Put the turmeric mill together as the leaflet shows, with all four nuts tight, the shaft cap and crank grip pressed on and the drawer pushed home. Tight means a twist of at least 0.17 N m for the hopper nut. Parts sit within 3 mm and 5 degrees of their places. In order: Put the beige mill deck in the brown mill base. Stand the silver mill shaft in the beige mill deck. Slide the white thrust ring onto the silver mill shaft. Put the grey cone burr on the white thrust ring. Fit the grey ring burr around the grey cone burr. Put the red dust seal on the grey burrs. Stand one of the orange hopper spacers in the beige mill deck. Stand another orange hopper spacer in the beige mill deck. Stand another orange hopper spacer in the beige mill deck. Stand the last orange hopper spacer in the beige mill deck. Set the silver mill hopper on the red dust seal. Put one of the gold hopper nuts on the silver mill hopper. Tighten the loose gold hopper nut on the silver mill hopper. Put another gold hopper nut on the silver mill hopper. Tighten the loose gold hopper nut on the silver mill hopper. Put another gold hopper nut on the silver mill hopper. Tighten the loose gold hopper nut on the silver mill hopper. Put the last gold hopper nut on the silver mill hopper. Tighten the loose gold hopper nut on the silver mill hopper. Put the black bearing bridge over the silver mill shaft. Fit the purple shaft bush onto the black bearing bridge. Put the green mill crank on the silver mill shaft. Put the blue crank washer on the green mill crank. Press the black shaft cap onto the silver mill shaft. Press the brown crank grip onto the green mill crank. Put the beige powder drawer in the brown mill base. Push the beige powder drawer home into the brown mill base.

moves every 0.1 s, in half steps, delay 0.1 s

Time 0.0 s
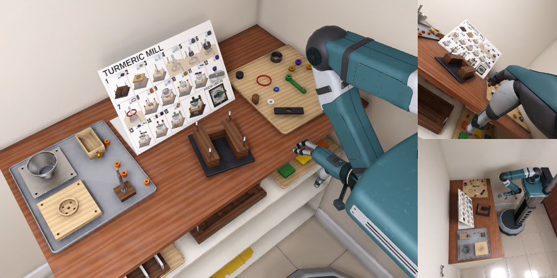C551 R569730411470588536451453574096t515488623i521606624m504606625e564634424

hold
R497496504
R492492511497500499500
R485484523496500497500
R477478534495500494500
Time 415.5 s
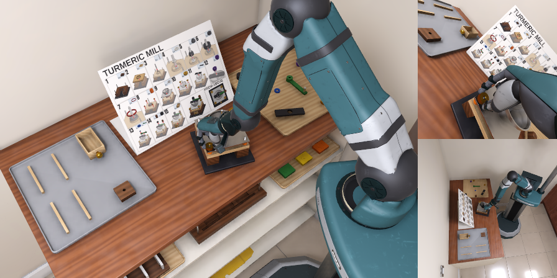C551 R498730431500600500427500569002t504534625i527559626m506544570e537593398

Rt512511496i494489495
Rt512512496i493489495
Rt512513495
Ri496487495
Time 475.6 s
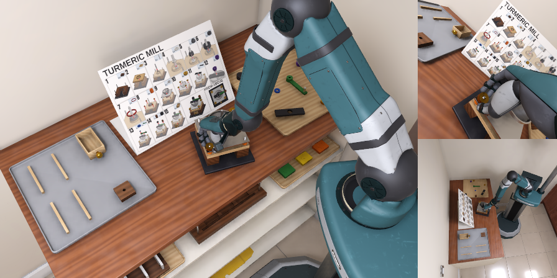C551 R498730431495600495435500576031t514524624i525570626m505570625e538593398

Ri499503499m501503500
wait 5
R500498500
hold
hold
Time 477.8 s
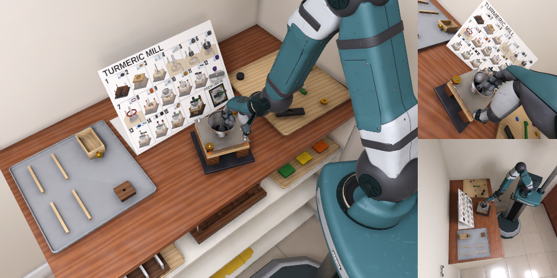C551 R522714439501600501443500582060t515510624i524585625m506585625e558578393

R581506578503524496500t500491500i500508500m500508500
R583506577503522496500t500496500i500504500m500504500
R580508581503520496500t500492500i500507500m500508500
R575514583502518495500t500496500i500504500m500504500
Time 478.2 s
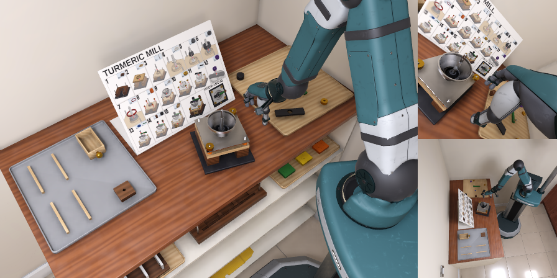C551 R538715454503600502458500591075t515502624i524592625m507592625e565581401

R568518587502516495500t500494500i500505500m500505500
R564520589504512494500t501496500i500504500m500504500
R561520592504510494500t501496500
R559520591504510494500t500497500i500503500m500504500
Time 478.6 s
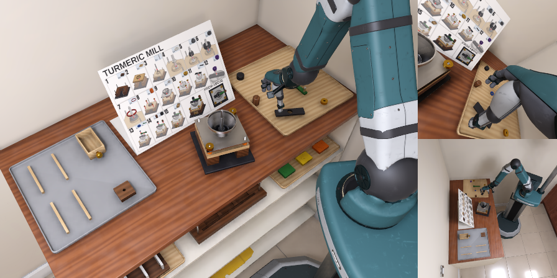C551 R551719473507600502467500594087t515496624i524598625m507598625e570587410

R558520590504508494500
R557520588504506494500t500497500i500503500m500503500
R557518588504506494500t500498500
R558518590504504494500t500498500m500503500
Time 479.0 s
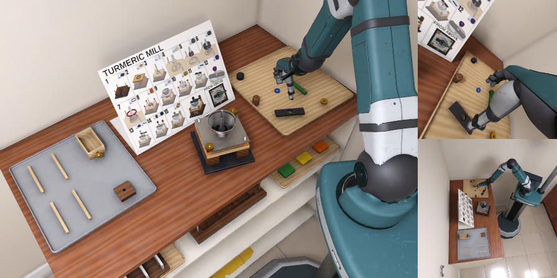C551 R563723492511599503472500596094t515492624i524602625m507601625e575595419

R556520591504504494500t500499500i500501500m500502500
R555520589504504494500t500498500i500502500m500503500
R553518590502504495500
R553518590502502495500t500497499i500502499m500502500
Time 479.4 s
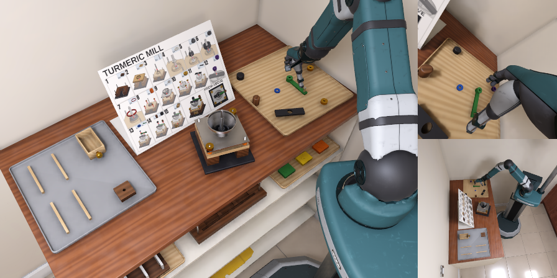C551 R574727511515599504475500597096t515490624i524604625m507604625e580607428

R552520588504502494500
R552524586504502494500m500501500
R547530577i500503499
R541536565501504497500
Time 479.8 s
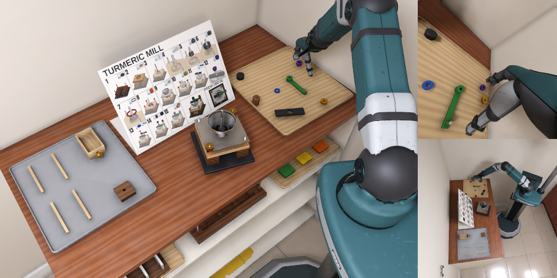C551 R585731529519598504477500597096t515488623i524601626m507606625e585622435

R535536552502504499500
R530532543502504499500
R524526535
R518520527503502501500
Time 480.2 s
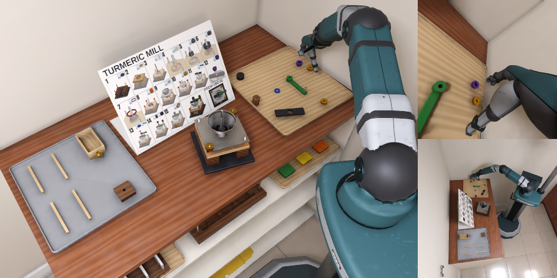C551 R592738540520598503479501598096t515488623i524604625m507606626e588637439

R512514519503502501500
R508510512
hold
R501502502
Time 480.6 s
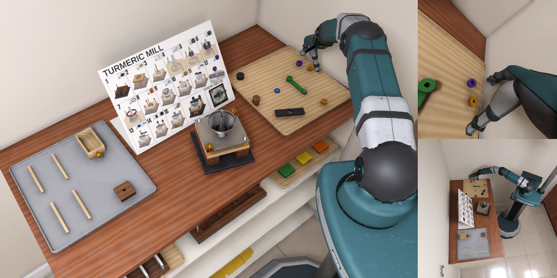C551 R595741544520598504481500598096t515488623i524604625m507606626e589642439

hold
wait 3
R500498500500500500500i499502499m500499500
Ri497502499m499485500
Ri494502499m498455486
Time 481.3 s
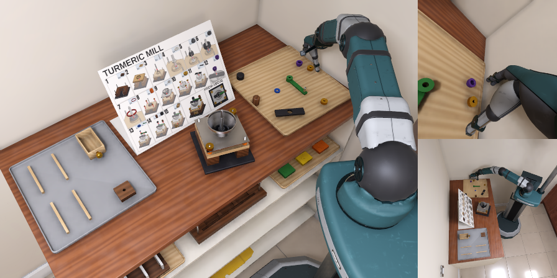C551 R595741544520598504480500598096t515487623i523604625m507605625e589642439

Ri493503498m499442462
Rm500457454
Rm501480466
hold
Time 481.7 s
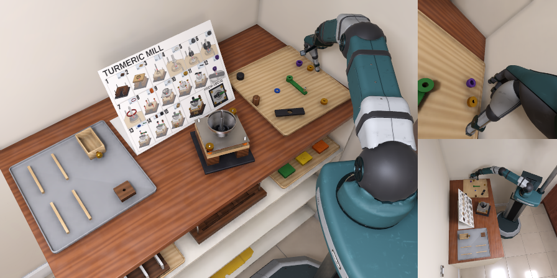C551 R595741544520598504480500598072t515487623i516603625m505546586e589642439

Rm501498493
Rm500500495
Rm500500496
hold
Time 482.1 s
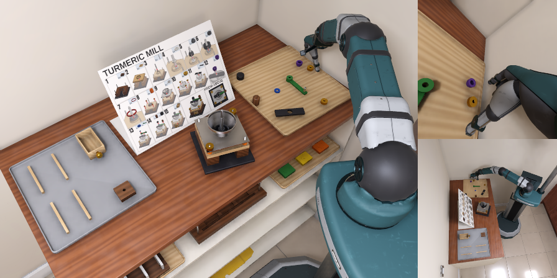C551 R595741544520598504480500598070t515487623i516602625m506544575e589642439

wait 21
Rt500505501i499498500
R502504499t500510501i499495500
R502508499t500511501i499494500
R502510499t500514500i500493499
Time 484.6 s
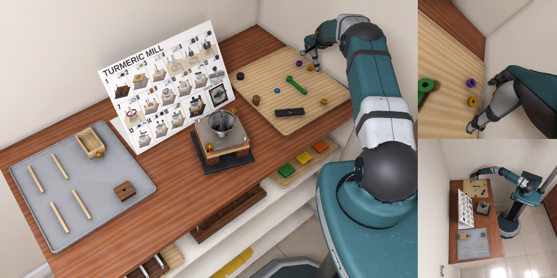C551 R595742544520598504481500598060t515494624i515595627m506543574e589643439

R502510499t500513500
R504510498t500513500
R501510497t500514500i500494499
R501510497t500512500i500489500
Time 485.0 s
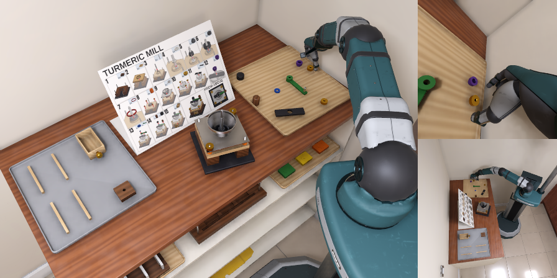C551 R596744543520598504481500598042t515509624i515590625m506543574e589645439

R500510500t500510500i500488500
R500510500t500507500i500489500
R500510500t500501500
R500510500t500501500i500495500
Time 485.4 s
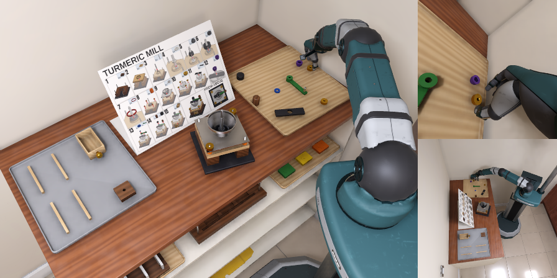C551 R596746543520598504481500598024t515521624i515576626m506543574e589647440

R500510500t500502500i500496500
R499512498i500496499m500500499
R499512498t500499500i500498500m501500500
R500510500t500501500i500497500
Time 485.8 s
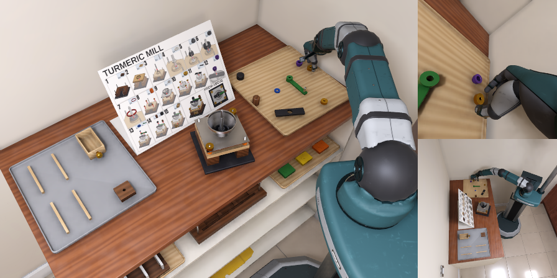C551 R595749543520598504481500598020t515522624i515571625m506543574e589649440

R500510500i499500500m500500501
R502508499t500503500i500498500
Rt500501500i500501500
R500502500
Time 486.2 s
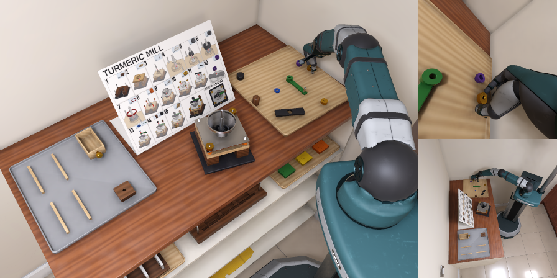C551 R596751543520598504481500598018t515523624i515570625m506543574e589650440

hold
R500502500
hold
hold
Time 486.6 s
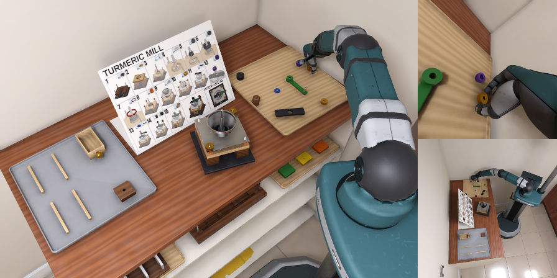C551 R596751543520598504481500598019t515523624i515571625m506543574e589651440

hold
Rt500504500i500495500
hold
Rt500504500i500495500
Rt500504500i500495500
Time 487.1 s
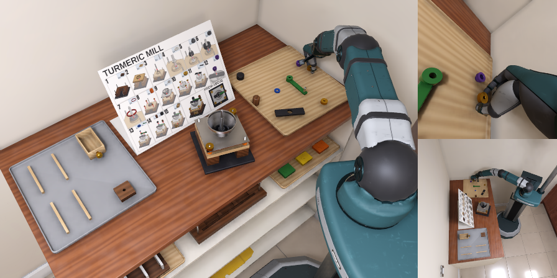C551 R596751543520598504481500598013t515527624i516567626m506543574e589651440

Rt500504500i500495500
Rt500504500i500495500
Rt500502499i500497499
Rt501506499i501493498m500500498
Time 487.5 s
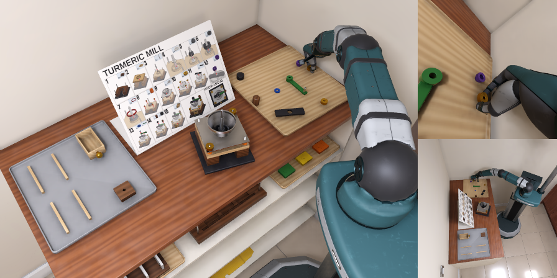C551 R596751543520598504481500598010t515528625i515564626m506543574e589651440

Rt501509498i501491497m500500497
Rt501509498
Rt500510497i501490497m500500497
Rm500500497
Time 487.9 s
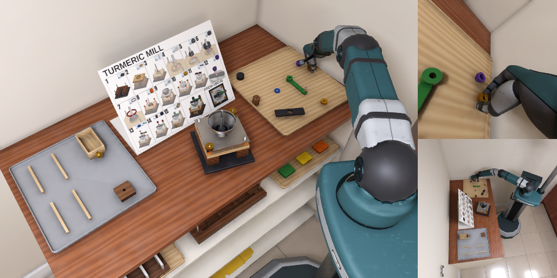C551 R596751543520598504481500598009t515529624i515563625m506543572e589651440

Rm500500497
R500496500m500500497
R499492498
R499484498t501509498m500500497
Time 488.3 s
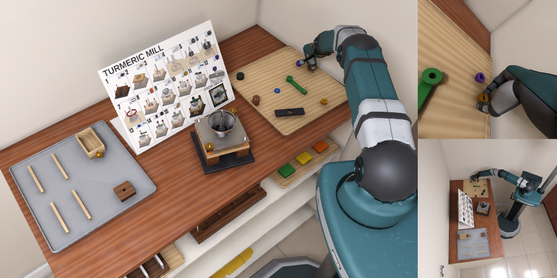C551 R596750543520598504481500598009t515529624i515563625m506544568e589650440

R499476498
R499466498m500500497
R499458489
R498450479t501510498m500501497
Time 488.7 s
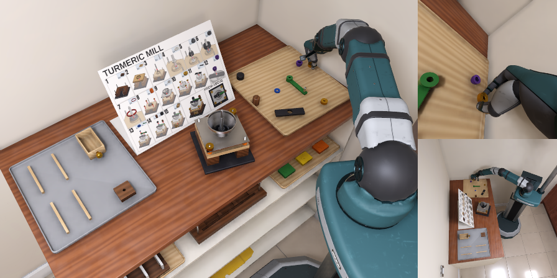C551 R595744542520598504481500598009t515529624i515563625m506544565e589642439

R501446466500502500500
R502444454
R504438445
R504436440
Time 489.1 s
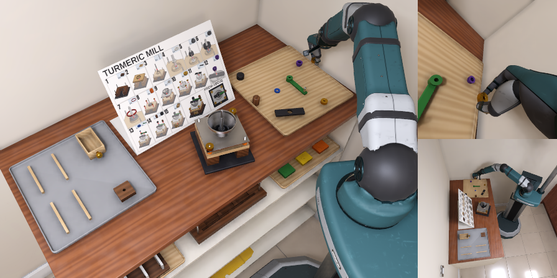C551 R596732533520598505481499598010t515529624i515563625m506545563e589623435

R504436440498502501500
R506438444
R508444449498502501500
R509448455498502501500
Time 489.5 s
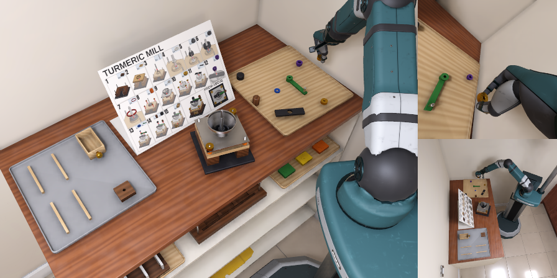C551 R597719521520598505483499598010t515529624i515563625m506545563e589606427

R509454460498502501500
R509460464498502501500
R509466469
R507470474498502501500
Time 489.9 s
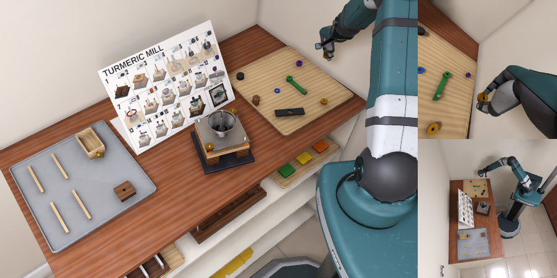C551 R598710513520598504484499599010t515529624i515563625m506545563e590597420

R505476479
R504482485
R503488487
R503492492
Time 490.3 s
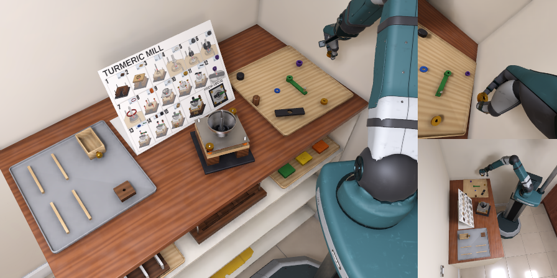C551 R599706510520598503485500599010t515529624i515563625m506545563e590592417

R501496497500500500500
hold
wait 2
B500500501
B500500508
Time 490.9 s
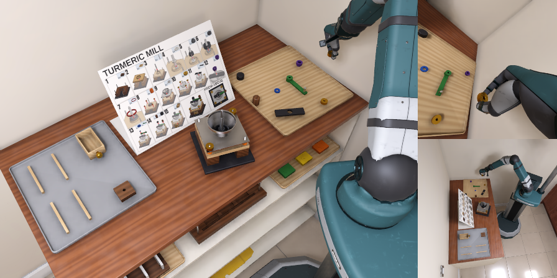C551 R599705509520598503485500599010t515529624i515563625m506545563e590592417

B500500521
B500500535
R497500499 B500500546
B500500556
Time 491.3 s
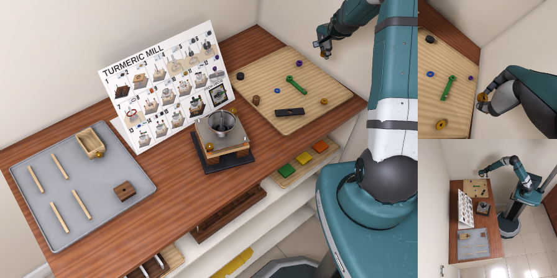C551 R588705509520598505478500597010t515529624i515563625m506545563e584592416

Rt500510497 B500500565
B500500572
B500500576
R497498499 B500500577
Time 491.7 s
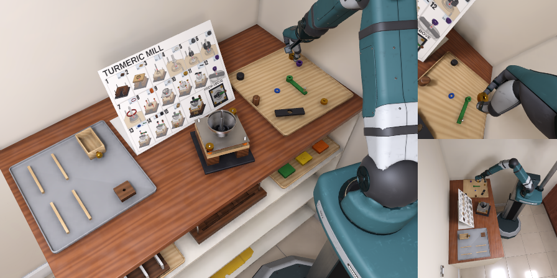C551 R558706504518598508459500591009t515529624i515563625m506545563e572592411

B500500576
B500500574
B500500569
R500500500 B500500561
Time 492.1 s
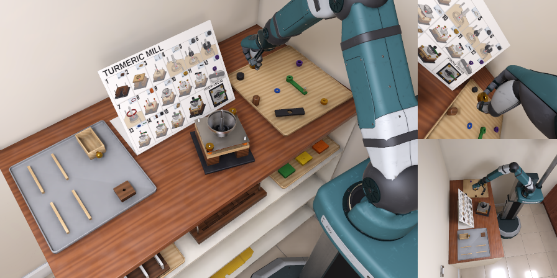C551 R526705491516598512440500580009t515529624i515563625m506545563e561592404

B500500552
R503500501 B500500541
B500500528
B500500515
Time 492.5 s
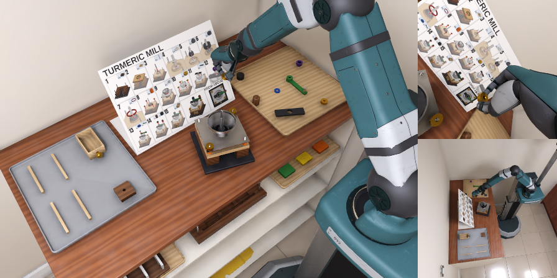C551 R508705480514598515429500570009t515529624i515563625m506545563e555592399

R501500502 B503500503
B511500494
R499500498 B523500486
B536499480
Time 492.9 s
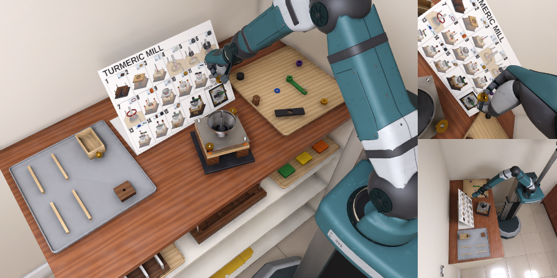C551 R505706478514598514429500570009t515529624i515563625m506545563e552592397

B547499474
R499498498 B555499471
B561498467
R500500500 B564498464
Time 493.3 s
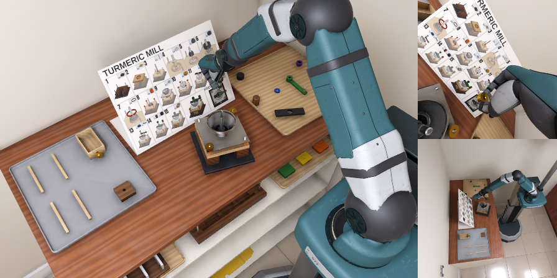C551 R499705470515598514434500575009t515529624i515563625m506545563e539592385

B566498465
B564498466
B560498467
B553498472
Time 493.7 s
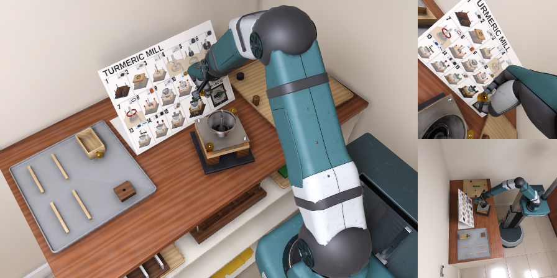C551 R491705462517598512443500582009t515529624i515563625m506545563e522592373

B544499477
B533499484
R501500502 B521500490
B509500496
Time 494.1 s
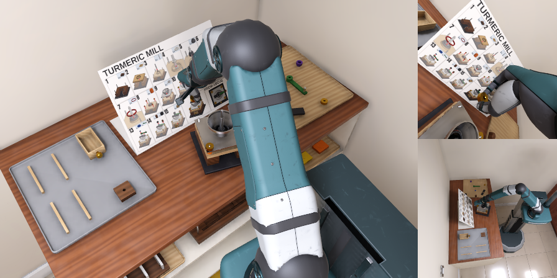C551 R485705457517598511448500585009t515529624i515563625m506545563e512592367

R503500501
hold
hold
hold
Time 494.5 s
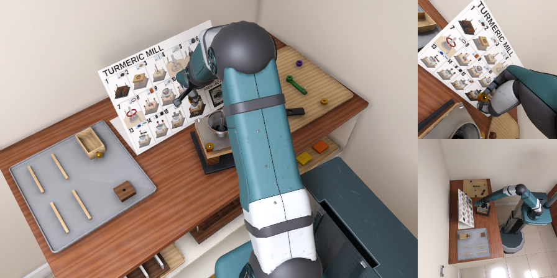C551 R485706457517598511448500586009t515529624i515563625m506545563e512592367

R503506501
R508514503
R512524505500502500500
R512532505
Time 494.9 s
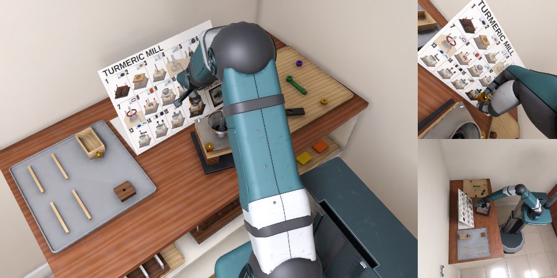C551 R486708457517598511448500586009t515529624i515563625m506545563e512594369

R512542505
R511548504500502500500
R508550503
R503546501
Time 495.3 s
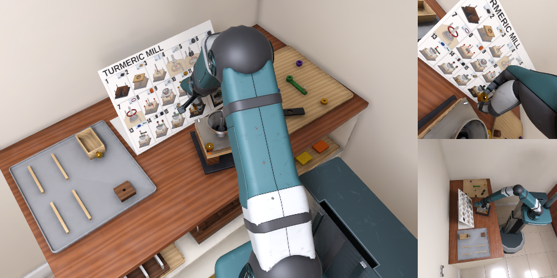C551 R488717458518598510450500587009t515529624i515563625m506545563e512599374

R500538500
R500528500
R500518500
R499512498
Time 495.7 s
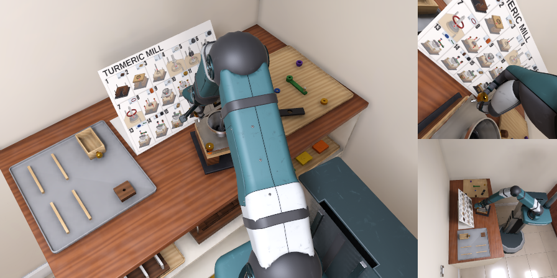C551 R488724458518598510450500587009t515529624i515563625m506545563e511604376

R499506498
R500502500
hold
hold
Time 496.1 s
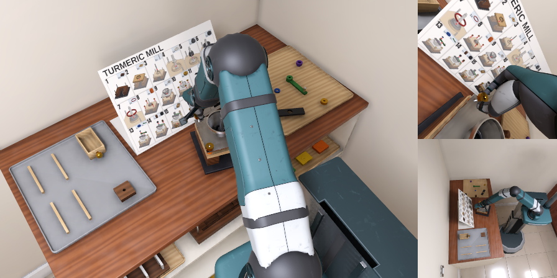C551 R488726458518598510450500587009t515529624i515563625m506545563e511604377

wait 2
R499502498
R501504497
R502506499
hold
R500502500
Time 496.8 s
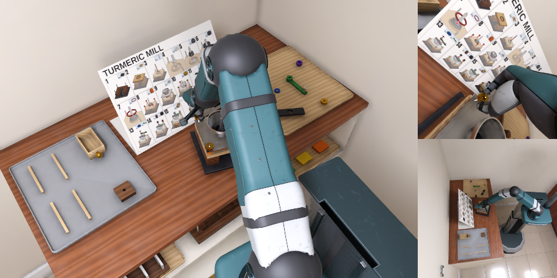C551 R488727458518598510450500587009t515529624i515563625m506545563e511605377

R500502500
hold
R500502500
R500502500
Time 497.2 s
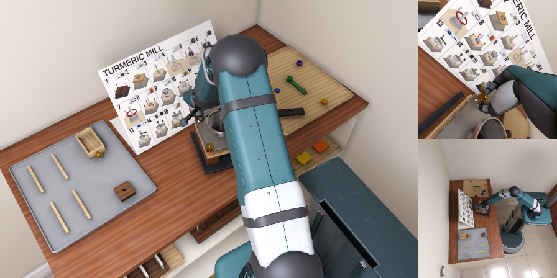C551 R488727458518598510450500587009t515529624i515563625m506545563e511605377

R500502500
R500502500
R500504500
hold
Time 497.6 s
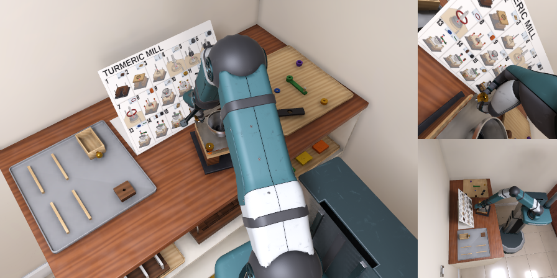C551 R488728458518598510450500587009t515529624i515563625m506545563e510606378

R499504498
hold
R500504500
R500504500
